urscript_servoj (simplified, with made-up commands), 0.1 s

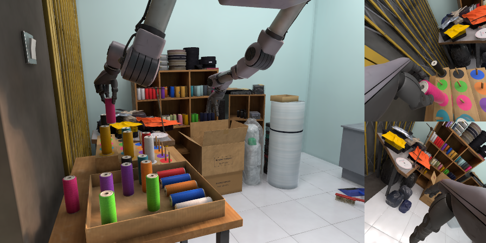R joints 27 -14 48 -22 -40 15, 624 -129 184, 0 0 -100, 100 0 0, 96, tips 15 -12 123, 26 105 124, 5 106 125, -16 106 122, -40 102 103. L joints -1 23 105 1 -72 38, 469 435 302, 0 0 -100, -86 -51 0, 31, tips 15 -23 124, 22 -68 125, 5 -69 125, -12 -42 57, -28 -39 51. Torso joints 732. Base. Camera -616 455 420, 93 -30 -20, -31 -95 -2
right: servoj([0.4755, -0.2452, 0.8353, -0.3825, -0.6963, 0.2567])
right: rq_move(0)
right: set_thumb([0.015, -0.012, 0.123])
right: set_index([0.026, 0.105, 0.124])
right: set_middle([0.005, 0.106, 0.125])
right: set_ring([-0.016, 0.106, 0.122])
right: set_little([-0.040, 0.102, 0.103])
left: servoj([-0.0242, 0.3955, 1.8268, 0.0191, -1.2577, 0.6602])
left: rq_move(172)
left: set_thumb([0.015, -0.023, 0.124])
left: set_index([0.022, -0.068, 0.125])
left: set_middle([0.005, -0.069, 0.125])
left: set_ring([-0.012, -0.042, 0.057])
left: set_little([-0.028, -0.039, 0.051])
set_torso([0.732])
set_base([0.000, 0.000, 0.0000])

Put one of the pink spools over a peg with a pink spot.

right: servoj([0.4754, -0.2450, 0.8357, -0.3810, -0.6967, 0.2558])
left: servoj([0.0057, 0.2415, 1.8298, -0.1118, -1.2875, 0.6069])
left: rq_move(211)
left: set_thumb([0.017, -0.040, 0.120])
left: set_index([0.021, -0.060, 0.123])
left: set_middle([0.005, -0.060, 0.122])
left: set_ring([-0.012, -0.043, 0.056])
left: set_little([-0.027, -0.040, 0.051])
set_base([0.000, 0.000, -0.0001])
